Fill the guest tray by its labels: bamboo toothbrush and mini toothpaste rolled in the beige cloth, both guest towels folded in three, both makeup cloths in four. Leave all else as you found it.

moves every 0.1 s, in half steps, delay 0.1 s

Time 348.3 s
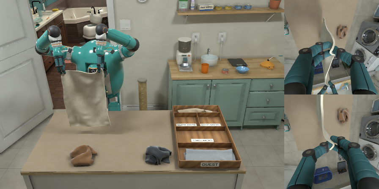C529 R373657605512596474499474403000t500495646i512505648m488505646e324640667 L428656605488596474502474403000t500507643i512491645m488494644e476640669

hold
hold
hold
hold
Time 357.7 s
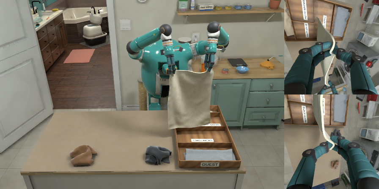C529 R535656593514593466505466406000t500495646i512505648m488505646e478640655 L590656596489593465507465406000t500508643i512492645m488494644e625641673

R541498478488504499500 L543500470488504499500
R540498480487506501500 L541500469488506499500
R539500477487506501500 L539500469488506499500
R537500477488504499500 L538500466488504499500
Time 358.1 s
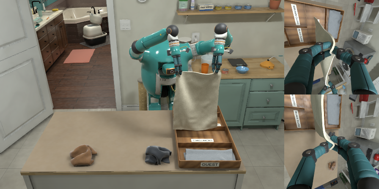C529 R545656587512589457501456410000t500495646i512505648m488505646e488639655 L600656588488589456503456410000t500508643i512492645m488494644e630643674

R536502474486504498500 L536502464486504498500
R533504469484504500500 L535506460485504500500
R534508465484504500500 L534508457485504500500
R532510465485504500500 L532510457484504500500
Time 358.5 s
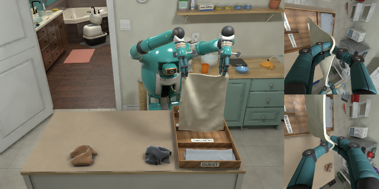C529 R553657580511584447498447415000t500495646i512505648m488504646e496641656 L608657579487584448500447415000t500508643i512492645m488494644e630645673

R522512471487502501500 L524512463485504500500
R512512476490502499500 L513512473490502499500
R505514483492502500500 L503514480492500500500
R500518485494500500500 L498518485494500500500
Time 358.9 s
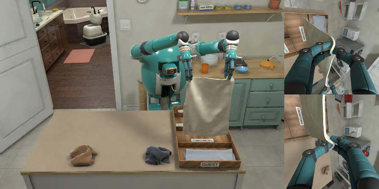C529 R556660575510580441497441420000t500495646i512505648m488504646e500643656 L612660572486580441498440420000t500508643i512492645m488494644e631648672

R499522487494500498500 L499522489494500500500
R499524489496500499500 L500526492
R500524492496500501500e485508494 L500526492496500499500
R500524494 L500524492
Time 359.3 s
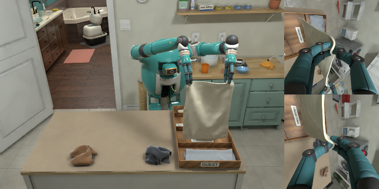C529 R556665572510578438497438422000t500495646i512505648m488504646e497646654 L611665570486577438498437422000t500508643i512492645m488494644e634652672

R500524494496500499500 L502522494498500501500
R500524494 L500520494498500501500
R499518496 L500518494
R501512496 L499512496498500499500
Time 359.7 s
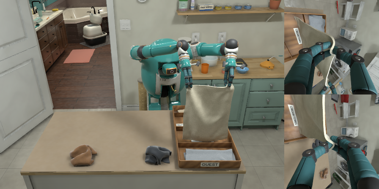C529 R556670571510576436496436423000t500495646i512505648m488504646e495648653 L612670569486576437499436423000t500508643i512492645m488494644e636655672

R501506498 L500506500
hold
R499500502498500501500
R500500500
